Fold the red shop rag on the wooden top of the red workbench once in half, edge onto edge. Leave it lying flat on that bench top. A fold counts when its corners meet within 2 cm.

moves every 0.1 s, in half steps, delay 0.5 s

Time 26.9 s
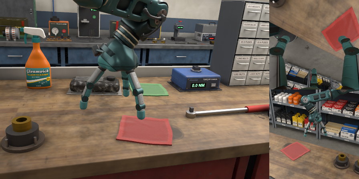C520 R496563393500600500596500527148t500416653i573542653m427542653e473485349

hold
R502496501500504500500t500506500i495497500m505497500
R504492505498512499500t500512500i490494500m510494500
R506488507495522497500t500511500i490494500m510494500
R509482510495530495500t500509500i491495500m509495500
R513476511495536495500t500506500i491495500m509495500
R513476511495538495500t500505500i491495500m509495500
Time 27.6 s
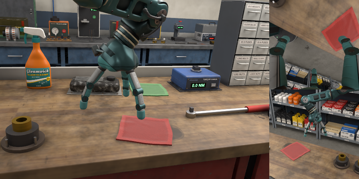C520 R496562393500600500596500527148t500417653i572541653m428541653e473485349

R511480509495536497500t500505500i491495500m509495500e501510498
R511478511495536497500t500507500i491495500m509495500e498518494
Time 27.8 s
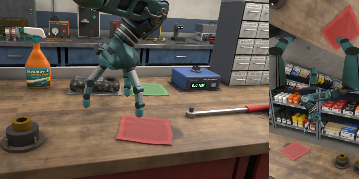C520 R496561393501600498598500519131t500426653i564537653m436537653e473486349

R511480509495536497500t500508500i491495500m509495500e498520494
R511480509495538495500t500508500i490494500m510494500e501512496
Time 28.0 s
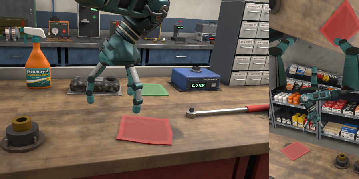C520 R498558395502600496600498506121t500431653i559534653m441534653e473485349

R511482509496538495500t500508500i490494500m510494500e501518498
R513484509498538494500t500508500i490494500m510494500e501522498
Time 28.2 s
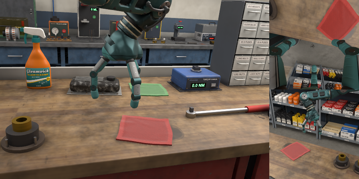C520 R499557395503600494600497496112t500433653i555532653m445532653e474485348

R513486509499536496500t500508500i490494500m510494500e501518496
R513488509499536496500t500508500i489494500m511494500
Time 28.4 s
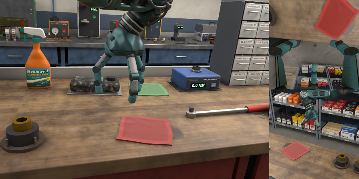C520 R500555396503600492598496483102t500437653i550529653m450529653e474487348

R514488506499538496500t500511500i489494500m511494500
R515490508501538496500t500512500i495497500m505497500
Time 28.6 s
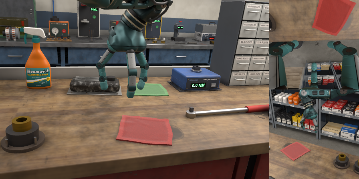C520 R501552398503599489594493466086t500443653i542524653m458524653e474489347

R514494506501538496500t500513500i495497500m505497500
R514492506501536496500t500513500i496498500m504498500
